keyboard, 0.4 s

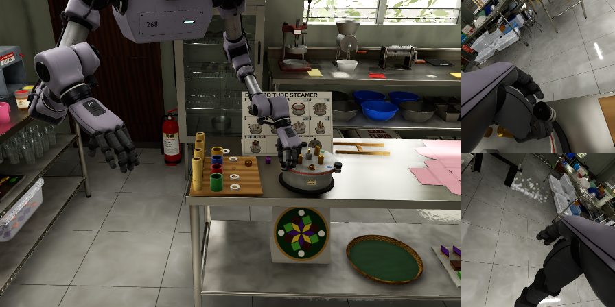R -264 392 812, 0 100 0, 89 0 -45, 96, tips 15 -12 123, 26 105 124, 5 106 125, -16 106 122, -40 102 103. L 211 689 1378, 0 100 0, -40 0 92, 40, tips 16 -19 124, 23 -74 126, 5 -74 125, -11 -40 66, -27 -38 59. Base. Camera 806, 0 43 90, 100 0 0

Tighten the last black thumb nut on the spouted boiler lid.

L> e2 x13 thumb 0 -10 0 index -1 6 -1 middle 0 4 0
